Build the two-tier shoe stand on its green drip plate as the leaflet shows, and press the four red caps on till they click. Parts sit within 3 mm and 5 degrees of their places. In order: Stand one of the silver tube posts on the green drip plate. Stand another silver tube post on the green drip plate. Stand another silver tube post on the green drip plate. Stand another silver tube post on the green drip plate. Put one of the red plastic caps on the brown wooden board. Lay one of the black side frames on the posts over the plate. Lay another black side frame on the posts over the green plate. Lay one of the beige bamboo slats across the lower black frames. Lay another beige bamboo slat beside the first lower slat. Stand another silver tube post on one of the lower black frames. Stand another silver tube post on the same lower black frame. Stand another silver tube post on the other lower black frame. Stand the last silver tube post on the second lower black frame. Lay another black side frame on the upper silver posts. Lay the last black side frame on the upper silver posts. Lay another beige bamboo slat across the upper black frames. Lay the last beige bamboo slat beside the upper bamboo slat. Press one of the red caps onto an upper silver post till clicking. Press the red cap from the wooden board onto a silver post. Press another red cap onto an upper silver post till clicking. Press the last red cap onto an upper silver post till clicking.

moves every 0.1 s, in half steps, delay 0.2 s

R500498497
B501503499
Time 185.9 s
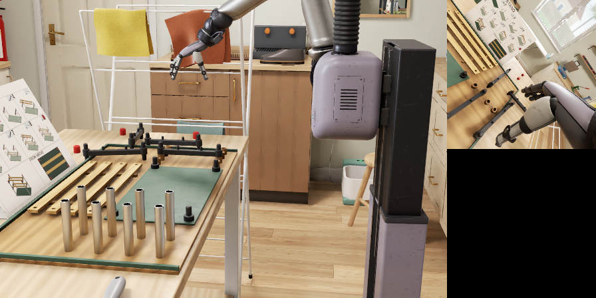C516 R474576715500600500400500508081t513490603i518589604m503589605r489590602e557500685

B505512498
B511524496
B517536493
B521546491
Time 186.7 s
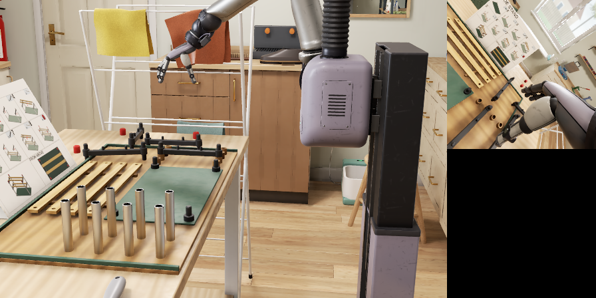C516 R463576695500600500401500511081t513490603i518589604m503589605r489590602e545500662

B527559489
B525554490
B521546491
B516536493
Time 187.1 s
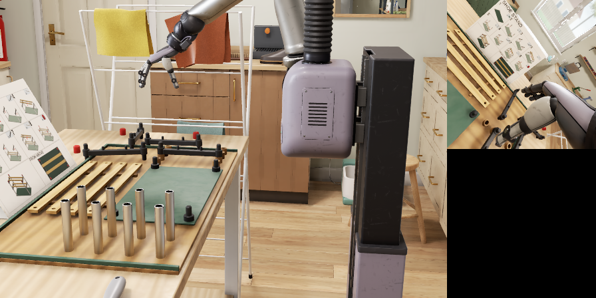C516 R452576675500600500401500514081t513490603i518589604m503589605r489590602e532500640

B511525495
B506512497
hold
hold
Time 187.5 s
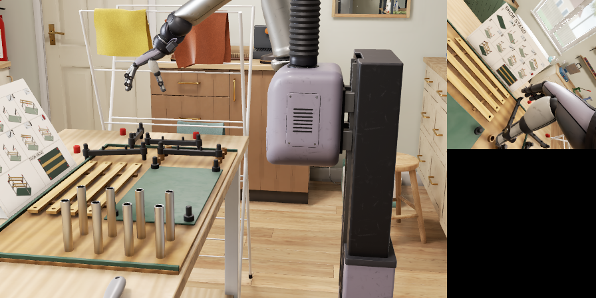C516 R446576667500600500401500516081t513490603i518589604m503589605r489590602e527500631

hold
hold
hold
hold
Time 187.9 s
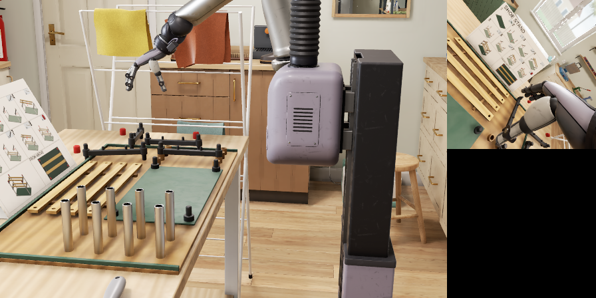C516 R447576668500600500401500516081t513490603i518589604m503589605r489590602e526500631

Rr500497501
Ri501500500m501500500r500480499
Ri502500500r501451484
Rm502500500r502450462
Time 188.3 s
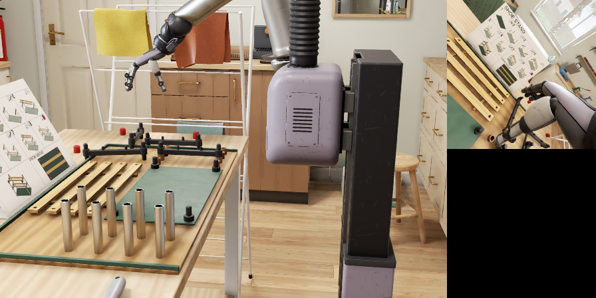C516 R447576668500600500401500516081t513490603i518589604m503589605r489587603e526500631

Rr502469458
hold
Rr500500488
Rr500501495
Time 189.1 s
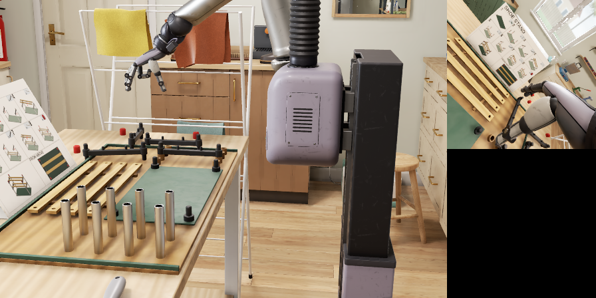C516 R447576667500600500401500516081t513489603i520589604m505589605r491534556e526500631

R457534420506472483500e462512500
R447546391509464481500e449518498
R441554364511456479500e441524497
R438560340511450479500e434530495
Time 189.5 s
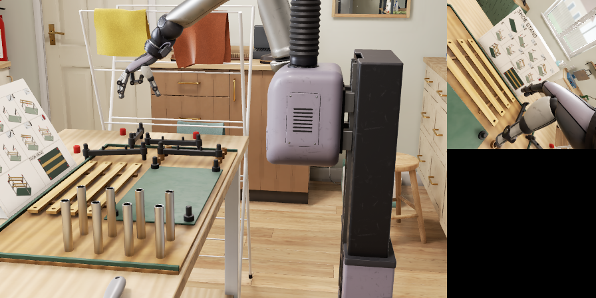C516 R442580659507600503400506505081t513489603i520589604m505589605r491534556e523501630

R441562316511446482500e429536497
R447558299508444488500e427540497
R455550287503446494500e429544497
R464536282497448500500e432548497
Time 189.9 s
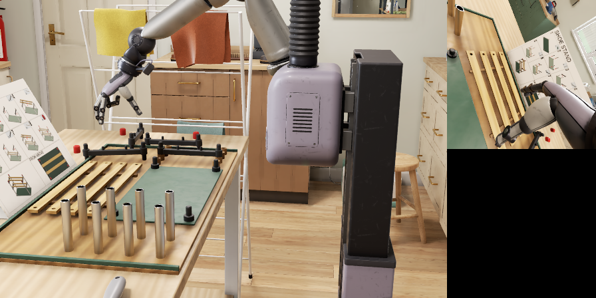C516 R432590632517598513405519477081t513489603i520589604m505589605r491534556e512505629

R473520284490454507500e435550497
R481502295485460511500e442550499
R488486311480468513500e450546499
R492474334478476515500e458544498
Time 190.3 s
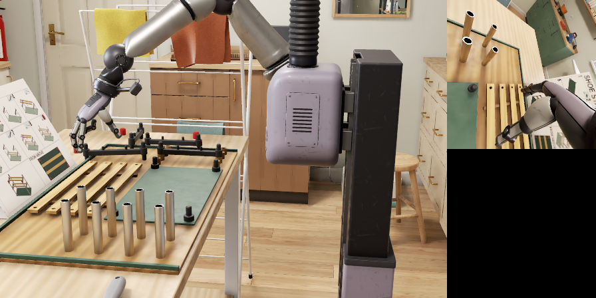C516 R425596597513598517416519450081t513489603i520589604m505589605r491534556e500513628

R494466362477484513500e465538500
R495466394478490512500e473530500
R498472426483494511500e481522503
R501482456490496507500
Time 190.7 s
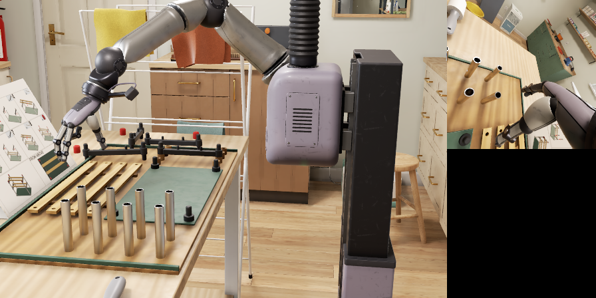C516 R423592567503600505423505437081t513489603i520589604m505589605r491534556e491522627

R502490479
hold
hold
hold
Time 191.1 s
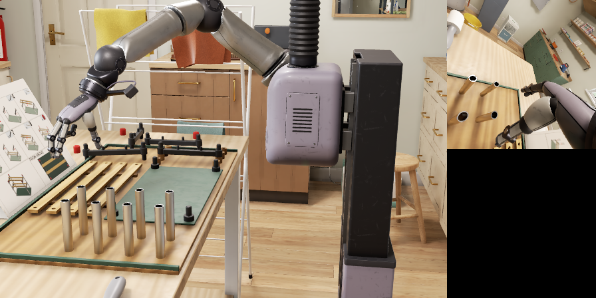C516 R423590561500600501424500435081t513489603i520589604m505589605r491534556e490523627

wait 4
R503510500t500505501i500492501m500494500
R503520500t500512501i500485501m500488500
R503520500t500512501i500487500m500488500
Rt500512500i500489500m500488500
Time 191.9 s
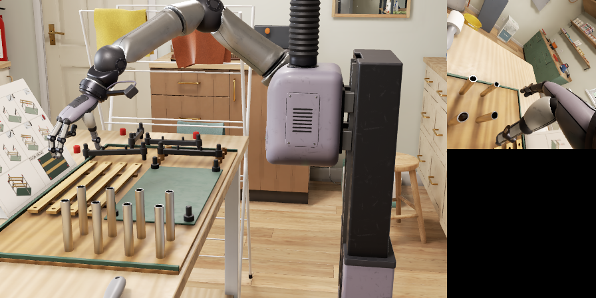C516 R423590561500600501424500435079t513493604i520583605m505586605r491534556e490523627

R501502499t500512500i500488500m500488500
Rt500512500i500488500m500488500
Rt500512500i500493500m500488500
Rt500509500i500495500m500495500
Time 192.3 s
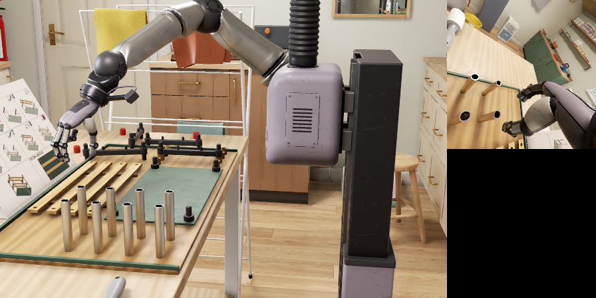C516 R423592561500600501424500435047t513508605i520567605m505570605r491534556e490524627

Rt500503500m500496500
R500500500t500499500i500499500m500499500
R501510499t500506499i500496499m500495499r500500499e500512503
R501526499t500502500i500499500m500499500r501500500e500528503
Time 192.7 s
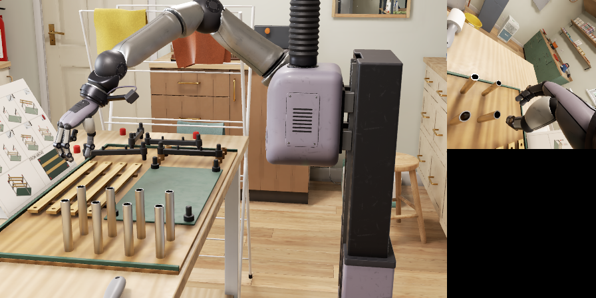C516 R423592561500600501424500435031t513517605i520560605m505561605r491534556e490524627

R501544499t500507499i500497500m500497499r500500499e499544501
R500554500t500499500i500502500m500501500r500500501e500552500
R500556500e500554500
R501548499i500502500e501552501
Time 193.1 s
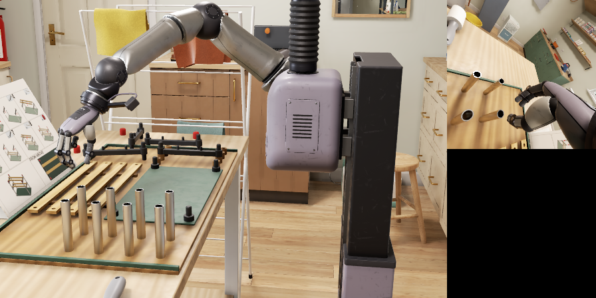C516 R423597561500600500424500435023t513522604i520558605m505558605r492534555e490528627

R501530499e501536501
Rr500500499e501518501
hold
hold
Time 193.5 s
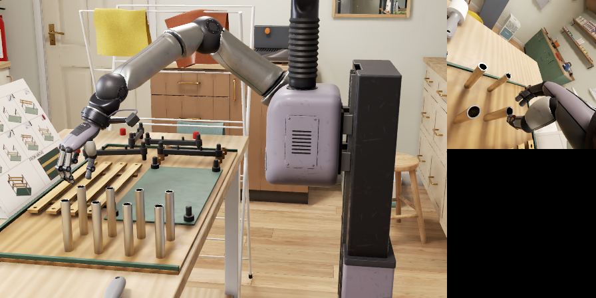C516 R423605561500600500424500435027t513520604i520560605m505559605r492534556e490537627

hold
R503518500
R504532499497498500500
R504544499
R503542497
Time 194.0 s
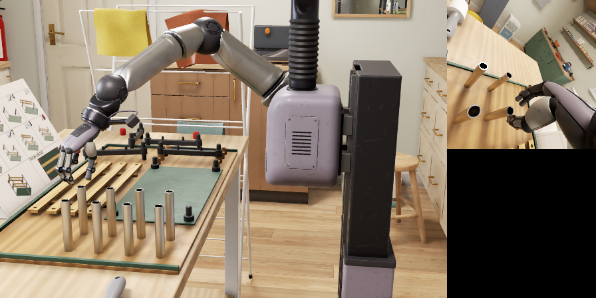C516 R423606561500600501424500435028t513520604i520560605m505559605r492534555e490537627

R501530499
hold
hold
hold
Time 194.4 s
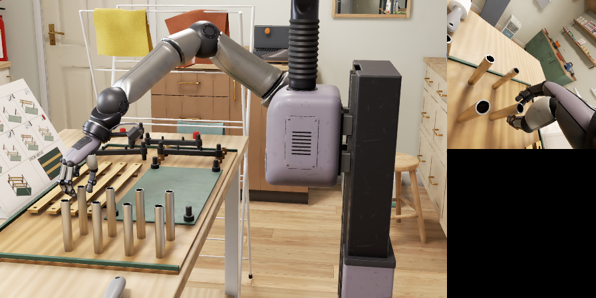C516 R423613561500600499424499434028t513520604i520560605m505559605r492534555e488539626

hold
Rt500504500i500496500m500496500
hold
Rt500504500i500496500m500496500
Rt500504500i500496500m500496500
Ri500496500m500496500
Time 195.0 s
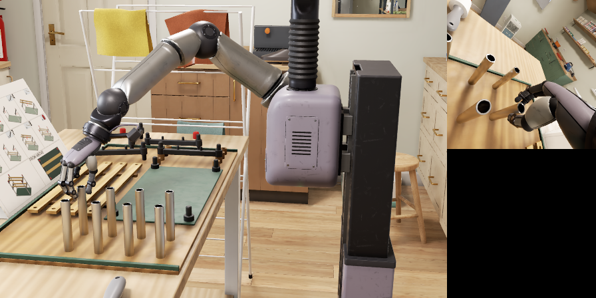C516 R423613561500600499424499434021t513523604i520556605m505556605r492534555e488539626

Rt500503500i500496500m500496500
Rt500499500i500495500m500500501
Ri500495500m500501500
R501486499t500502500i500500499m500499500
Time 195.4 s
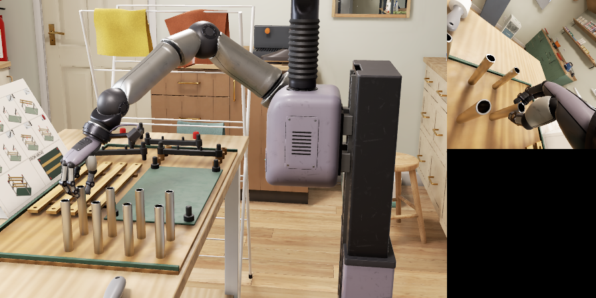C516 R423613561500600499424499434015t513525605i520552605m505552605r492534555e488539626

R501464499t501508498i500499499m500496498r500500499
R501442501t501509498r500500497
R503426503t500507499m500497499
R506430524t500506499i499498500m500496499r500500498
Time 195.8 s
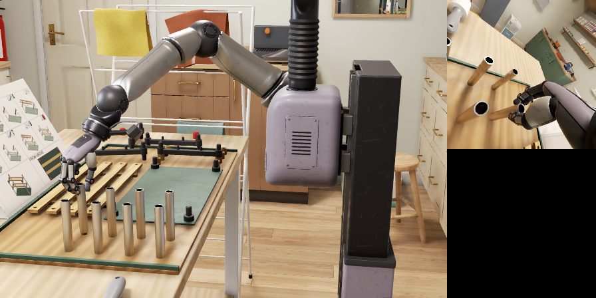C516 R423610561500600499424499435013t513526604i520551605m506552605r492534555e488539626

R514444557500496500500t500507498i499497499r500500498
R524464595500494500500t500508498i499496499m499494498r500500498
R530480619500492500500r500500498
R532492630500492500500r500500498
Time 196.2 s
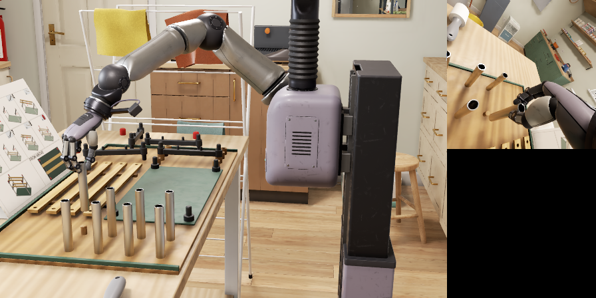C516 R424599566500600499425499434012t513527604i520550605m506552606r492534551e491535631

R533498632501490499500t500510497i500496499m500494498r500501498e541514622
R532500633501490499500t500511497r500501498
R532498633501490499500
R532498633500492500500m500493497r500501499
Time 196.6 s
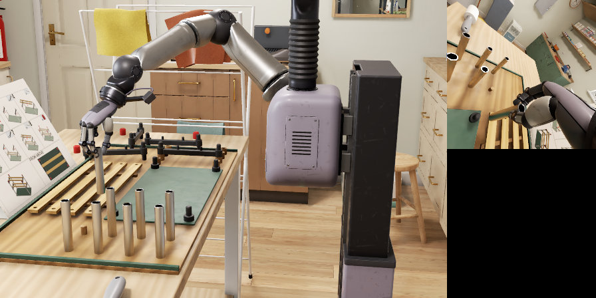C516 R430598588499600499428499430011t513527604i520549605m505552606r492535549e498533650

R533498632500492500500r500501499
R532498630500492500500
R532498630501490499500
R532498630501490499500e564558579
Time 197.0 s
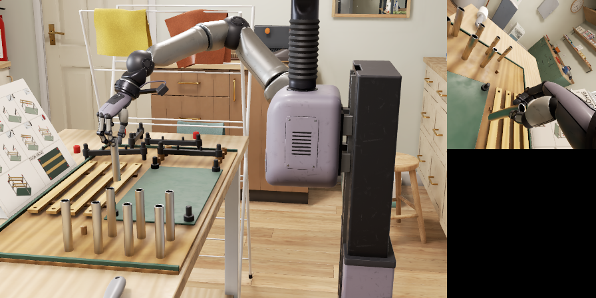C516 R435598611499600499432499427011t513527605i520549605m505552606r492536547e508539669

R532500630501490499500
R533500632501492499500
R531498632501492499500
R531498632501492499500
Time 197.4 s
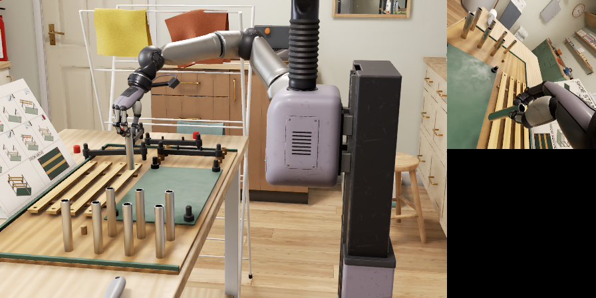C516 R441598636499600499437499422011t513527605i520549605m505552606r492536547e522550686

R531498632500492500500
R532498630500492500500
R531498629501492499500
R526506609501492499500
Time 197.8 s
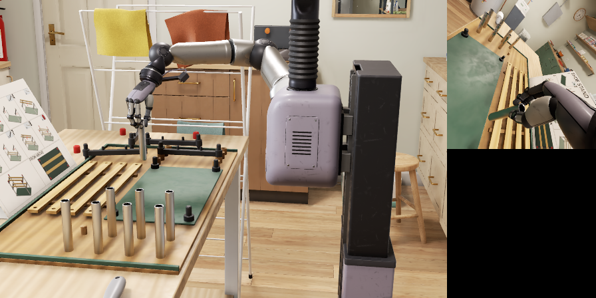C516 R446598656499600498440498420011t513527605i520549605m505552606r492536547e529556691

R518520576
R509524540
R504518516
R501506504501500499500
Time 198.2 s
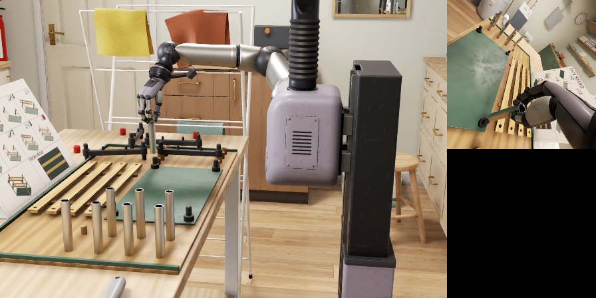C516 R450600673499600498444498417011t513527605i520549605m505552606r492536547e534562694

hold
hold
Rt499510497i499497499
hold
hold
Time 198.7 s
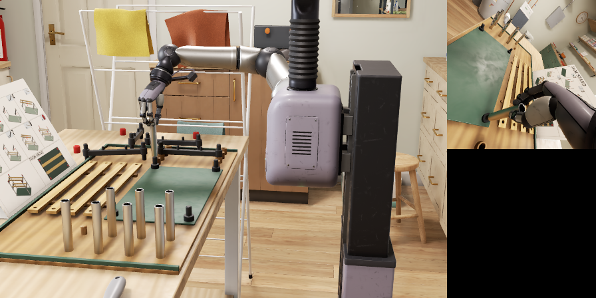C516 R450601675500600499444499417011t513527604i520549605m505552606r492536547e534562694

hold
R500498497
R499498496
hold
R499498496
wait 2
R504498496500500506500
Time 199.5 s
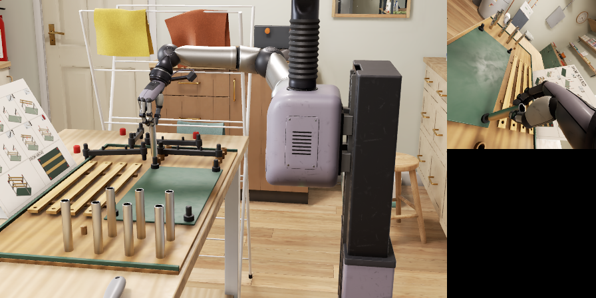C516 R450601675500600499444499417011t513527604i520549605m505552606r492536547e534562694

R510498493500500508500
R510500493500500508500
R509502495
R503508497
R500512497
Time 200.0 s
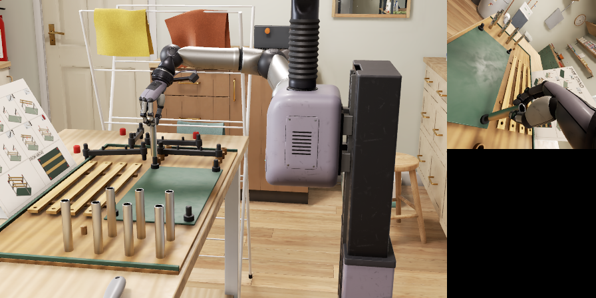C516 R451601674497600498444497417011t513527604i520549605m505552606r492536547e536564695

R499518499
R500522497
R500524497
R501524499
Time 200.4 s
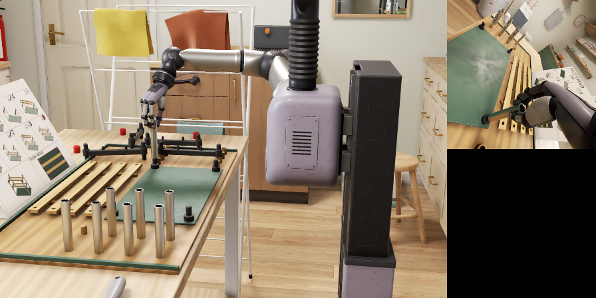C516 R451603674496600499444497417011t513527604i520549605m505552606r492536547e537565695

R501518499
hold
hold
hold
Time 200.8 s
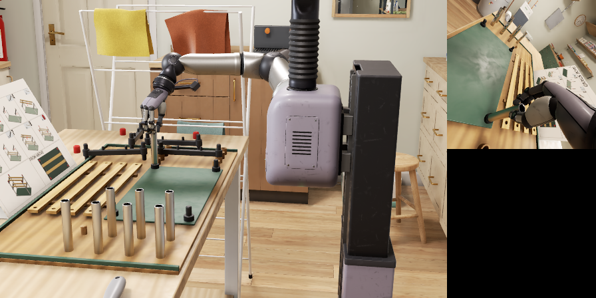C516 R451607674496600498444496417011t513527604i520549605m505552606r492536547e537566695

hold
hold
Rt498510496i499498499m500492496
hold
hold
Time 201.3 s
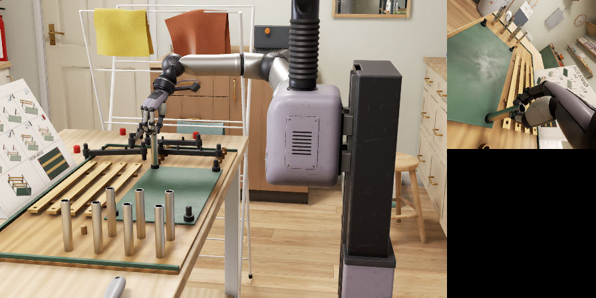C516 R451608674496600498444496417011t513527604i520549605m505552606r492536547e537566695

R500498497
hold
hold
Rt500505499i500499500m500496499
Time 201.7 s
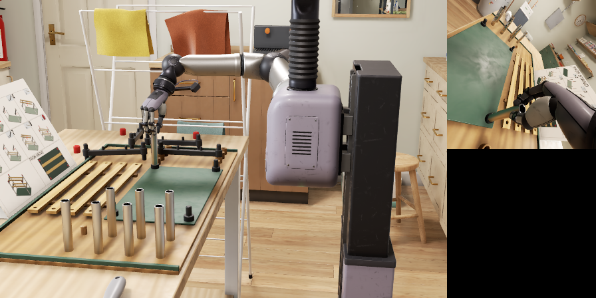C516 R451608674496600498444496417011t512527604i519549605m506552605r492536547e537566695

R500496497t501500500i500499500m500499500
Rt500499500i500502500m500501500
R500492497t500498500i500503500m500503500
R499472496t500497500i500505500m500504500
R499452487t500494500i500507500m500506499r500499502
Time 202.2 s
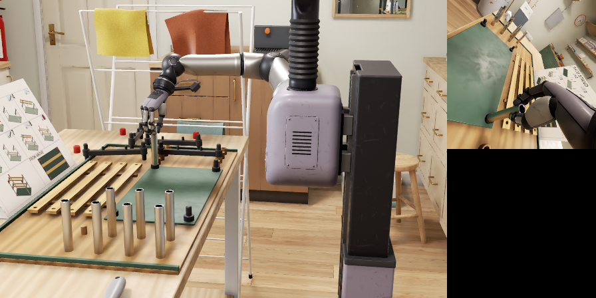C516 R451608674496600498444497417013t512525604i519549605m506553606r492536547e537566695

R496444455t500495500i500507500r500499504
R493454418r500498505e485478492
R490470385r500499505e478476490
R488486368501500499500r500499504
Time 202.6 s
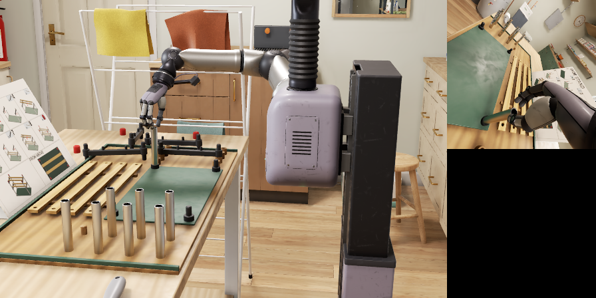C516 R451601670496600498444496417026t512520604i519558605m506559605r492535550e536563694

R488496362t501500500
R488502362
R488504362r500500501
R488504362499500499500i500501500
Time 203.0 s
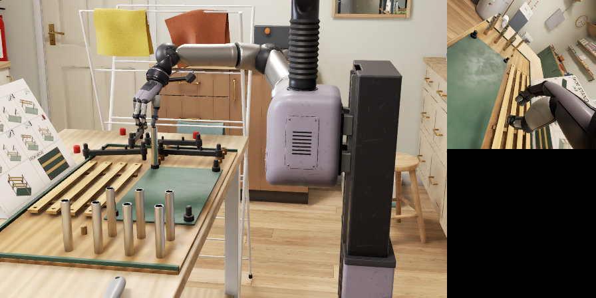C516 R448598649497600500444498417028t512519604i520559605m506560605r492533555e530556691

R488504362
R487504361
R487504361e431452436
R487502361
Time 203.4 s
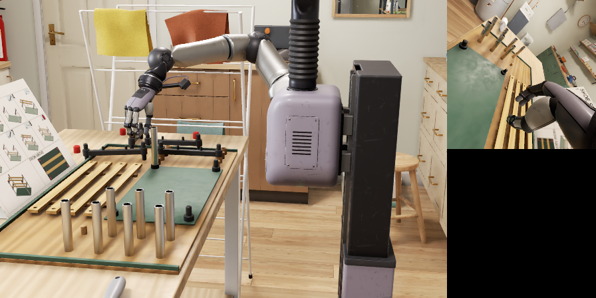C516 R447599629498600500444499417028t513519604i520560605m506560605r492534555e523549686

R488504362499500499500
R488504362
R488504362
R487502361500500500500
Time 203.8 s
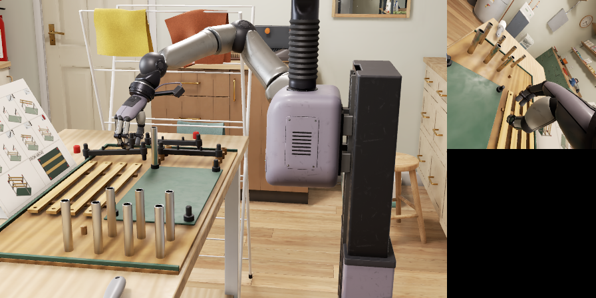C516 R444600606498600500444499417028t513519604i520560605m506560605r492534555e511541674

R490504361
R490504361e449486390
R489504364500500500500e454494390
R489506375
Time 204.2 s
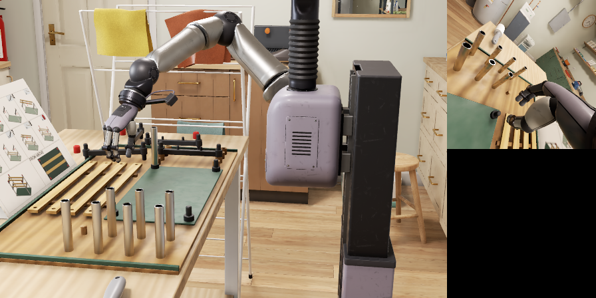C516 R442600580499600500444500417028t513519604i520560605m506560605r492534555e499533651

R492516405
R496528436
R499524469
hold
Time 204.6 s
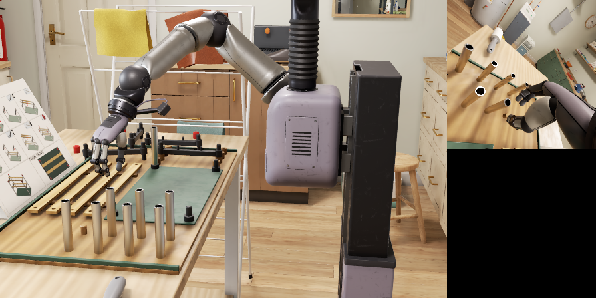C516 R440602562500600500444500417028t513519604i520560605m506560605r492534555e494534638

hold
hold
hold
hold
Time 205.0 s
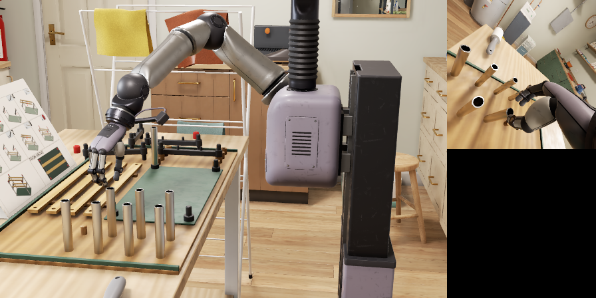C516 R439605558499600500444500417028t513519604i520560605m506560605r492534555e492534634

hold
hold
hold
R501500501
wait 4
R501516501500500497500
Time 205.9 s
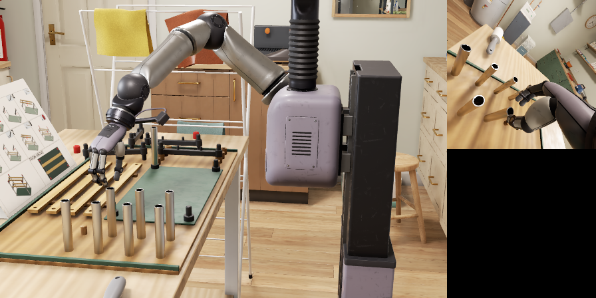C516 R439605558499600500444499417028t513519604i520560605m506560605r492534555e492534635

R501532501
R501544501
R500544500
R501530499
hold
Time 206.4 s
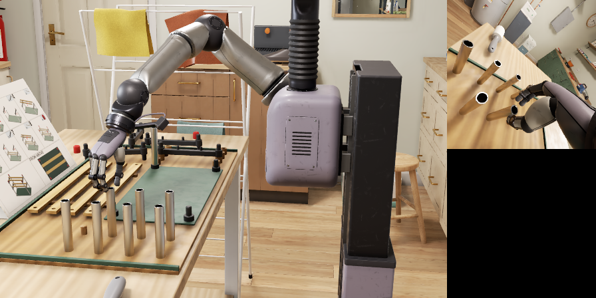C516 R439609559501600500444500417028t513519604i520560605m506560605r492534555e491536634

hold
hold
Rt500504500i500498500m499497500
Ri500497500m499496500
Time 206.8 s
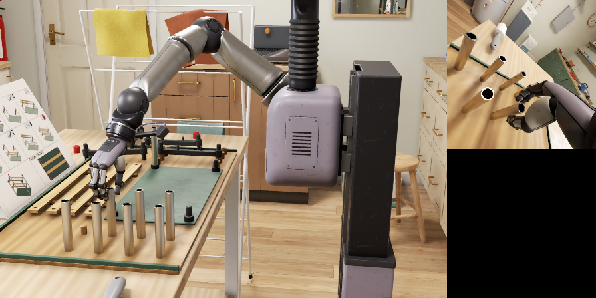C516 R439613559501600500444500417028t513519604i520560605m506560605r492534555e490537633

Rt500504500m500496500
Rt500504500i500497500m500496500
Ri500497500m500496500
Rt500503500i500497500m500496500
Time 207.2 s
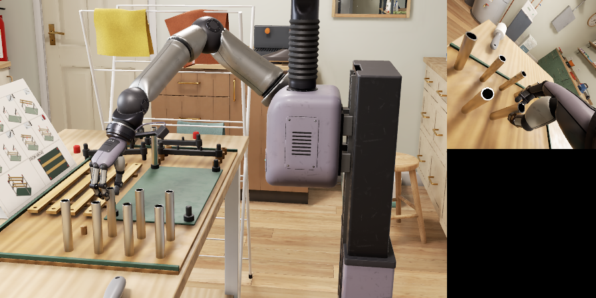C516 R439613559501600500444500417020t513523604i520557605m505556605r492534555e490537633

Rt500503500i500497500m500496500
Rt500499500i500497500m500501500
R501496499i500497500m500501500
R501476499i500496500
